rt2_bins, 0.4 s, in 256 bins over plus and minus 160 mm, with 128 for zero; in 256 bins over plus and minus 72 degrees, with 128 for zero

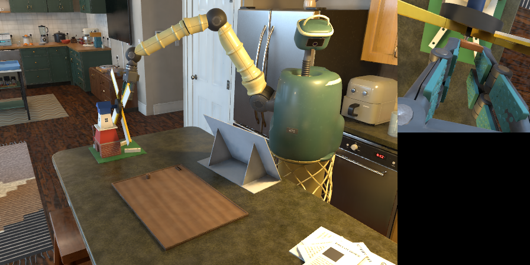R 519 -859 318, 20 -12 -97, -50 -87 1, 21. Base. Camera 1878 414 797, -80 -48 -36, -51 86 0

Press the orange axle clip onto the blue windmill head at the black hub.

0 129 128 126 128 128 128 255 128 128 128
